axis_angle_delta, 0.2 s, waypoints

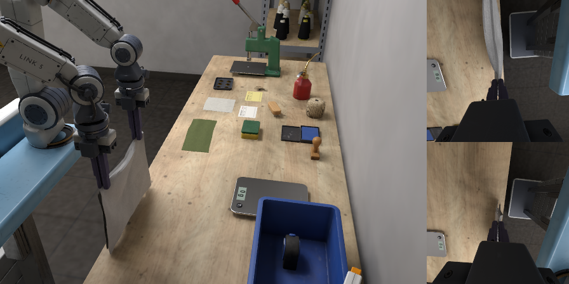R 527 -12 1108, 0 0 -100, -100 -1 0, 2. L 525 209 1107, 0 0 -100, -100 -2 0, 2. Camera 903 -640 1651, -16 83 -53, 98 19 0

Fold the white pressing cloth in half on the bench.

right position: 1.4 0.0 -1.0; rotation: 0.00 -0.04 -1.00 0.1; gripper: 0.1
left position: 1.3 0.1 -0.9; rotation: 0.12 -0.04 -0.99 0.1; gripper: 0.0
